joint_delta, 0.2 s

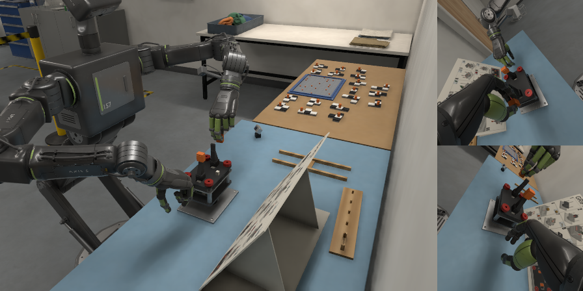R joints 85 59 -89 97 110 -57 -41, 485 -214 103, 0 0 -100, 32 95 0, 30, tips 15 24 124, 24 70 125, 6 69 125, -10 40 66, -21 39 60. L joints 99 34 -91 93 112 -59 -26, 484 34 197, 1 0 -100, -16 99 0, 10, tips 15 -33 124, 23 -59 126, 6 -58 125, -10 -42 56, -22 -41 51. Torso joints 374. Base. Camera 930 -748 673, -43 75 -50, 87 49 -2

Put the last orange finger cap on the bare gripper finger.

R500500500501500500500499t500500500i500500500m500500500r500500500l500500499 L505437529433533453449490t501491498i499504499m500505498r500500500l500500500
